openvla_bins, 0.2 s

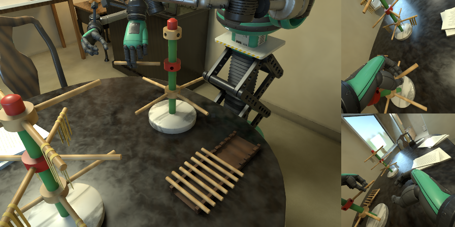R -285 -264 1006, 69 62 -37, -70 43 -57, 30, tips 15 24 124, 24 69 126, 6 69 125, -10 40 67, -21 39 59. L -127 -176 853, 1 70 72, 7 -71 70, 6, tips 15 -36 125, 23 -58 125, 6 -57 126, -10 -42 56, -22 -42 51. Base. Camera 627, 0 -79 -61

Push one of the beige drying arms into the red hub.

128 128 128 128 128 128 79 128 128 128 128 128 128 128 128 128 128 128 128 128 128 128 129 128 128 128 128 128 0 128 128 128 128 128 128 128 128 128 128 128 128 128 128 128 128 128 128
